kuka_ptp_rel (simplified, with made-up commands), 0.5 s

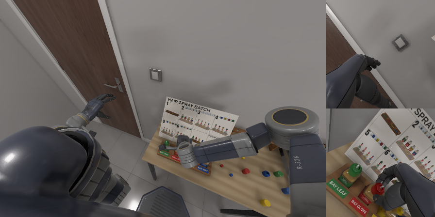R joints -1 85 -128 104 34 -68 120, 380 44 105, 0 1 -100, 98 21 0, 21, tips 15 29 124, 24 67 125, 6 65 125, -10 42 56, -22 42 51. L joints 95 6 -19 114 78 -81 -58, 365 452 292, 71 1 -71, -71 -1 -71, 96, tips 15 12 123, 21 -106 124, 4 -106 125, -13 -107 122, -28 -104 102. Torso joints 730. Base. Camera 106 31 730, 62 26 -74, 39 -92 0

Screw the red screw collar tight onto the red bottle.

R: PTP_REL {A1 -10.79, A2 -9.20, A3 13.96, A4 -16.91, A5 18.51, A6 -26.51, A7 24.78}
R: GRIP(6.3)
L: PTP_REL {A1 0.00, A2 -0.31, A3 -0.02, A4 0.21, A5 -0.09, A6 0.01, A7 -0.16}
SET_torso({t1 1.0})
